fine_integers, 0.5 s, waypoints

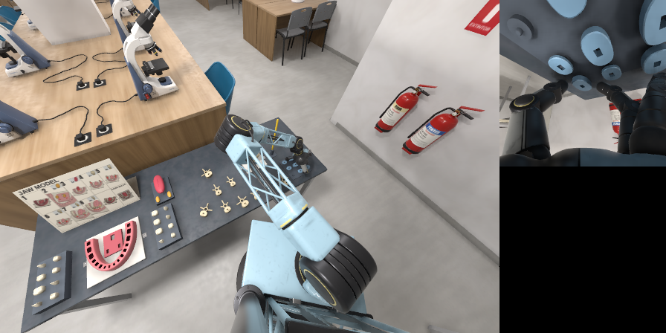R 690 -73 34, 5 -52 -86, 100 5 3, 52, tips 0 -39 176, 30 121 160, 0 36 178, -30 119 162. Camera 10 215 998, 54 9 -84, 16 -99 0
69025,-7286,3354,18566,19419,-4893,5177,0,-3931,17584,3034,12129,15999,0,3577,17804,-3034,11931,16170

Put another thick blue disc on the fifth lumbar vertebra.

69036,-7268,3040,18565,19419,-4843,4597,0,-3503,17570,3034,12491,15717,0,3381,17805,-3034,12432,15669
